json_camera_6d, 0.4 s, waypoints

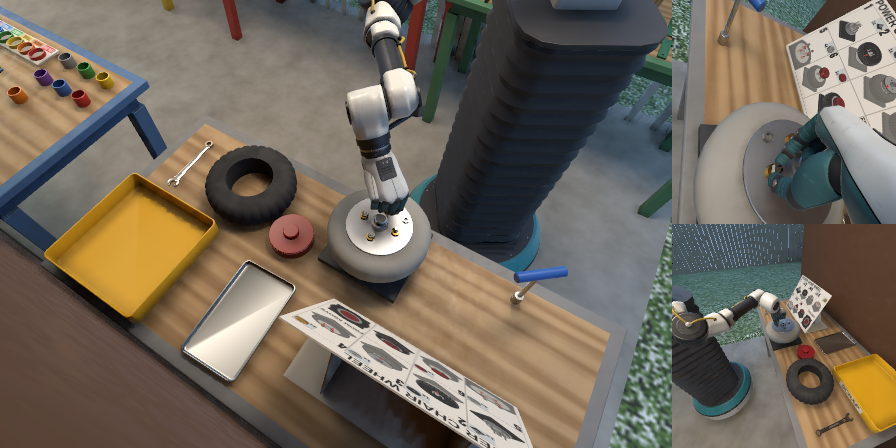R 114 -37 894, 1 51 86, 40 79 -47, 1, tips 15 35 124, 16 58 125, 7 44 63, -10 42 56, -22 41 51. Base. Camera 887, -1 -51 -86
{"arm": {"position": [0.114, -0.037, 0.894], "rotation": [0.918, -0.346, 0.194, 0.396, 0.789, -0.469], "gripper": 0.001, "thumb": [0.015, 0.035, 0.124], "index": [0.016, 0.058, 0.125], "middle": [0.007, 0.044, 0.063], "ring": [-0.010, 0.042, 0.056], "little": [-0.022, 0.041, 0.051]}, "base": [0.000, 0.000, 0.000]}

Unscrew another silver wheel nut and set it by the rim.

{"arm": {"position": [0.116, -0.037, 0.891], "rotation": [0.712, -0.606, 0.354, 0.702, 0.608, -0.371], "gripper": 0.000, "thumb": [0.016, 0.047, 0.120], "index": [0.018, 0.046, 0.121], "middle": [0.007, 0.044, 0.063], "ring": [-0.010, 0.042, 0.056], "little": [-0.021, 0.040, 0.052]}, "base": [0.000, 0.000, -0.001]}
